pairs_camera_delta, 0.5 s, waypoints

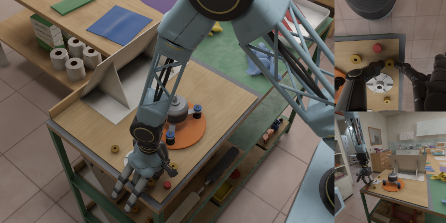R -54 213 1210, -2 66 75, -71 51 -48, 22, tips 0 -26 175, 30 117 164, 0 20 177, -30 115 165. Camera 1102, 0 -64 -77

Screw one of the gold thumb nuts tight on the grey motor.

position x=+30 y=-99 z=-9 rotation rx=+0.3 ry=+13.1 rz=+15.0 grip=-14 thumb thumb_x=+0 thumb_y=+9 thumb_z=-3 index index_x=+0 index_y=-13 index_z=+9 middle middle_x=+0 middle_y=-13 middle_z=-4 ring ring_x=+0 ring_y=-15 ring_z=+10
